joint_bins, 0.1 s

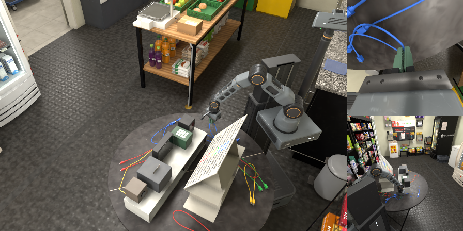R joints 122 47 100 0 34 123, -191 -395 85, 0 1 -100, -91 -42 -1, 3. Torso joints 520. Base. Camera 1018 -1087 1535, -66 22 -72, 31 95 1

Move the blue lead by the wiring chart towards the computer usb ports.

129 138 113 125 132 133 1 128 128 128 128
